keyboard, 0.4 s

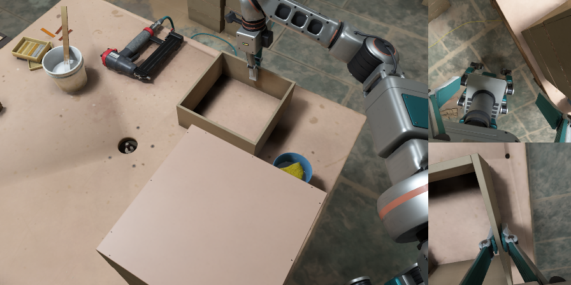R 126 883 785, 11 99 -9, 52 2 85, 8. L 191 687 2, 6 100 2, -24 0 97, 144. Camera 945, 0 85 52, 100 0 0

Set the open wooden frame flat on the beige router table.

R> f2 i1 z32
